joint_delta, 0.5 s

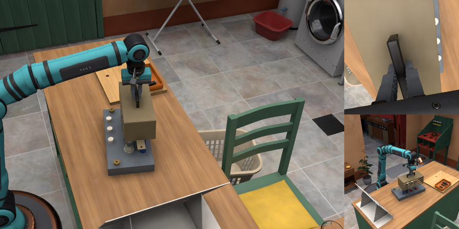R joints 16 5 77 0 98 -80, 668 -179 269, 0 0 -100, -89 45 0, 14. Base. Camera -6 -1229 1312, 47 57 -67, 80 -60 5

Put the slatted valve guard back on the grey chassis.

R496471612501419504486 B500500500
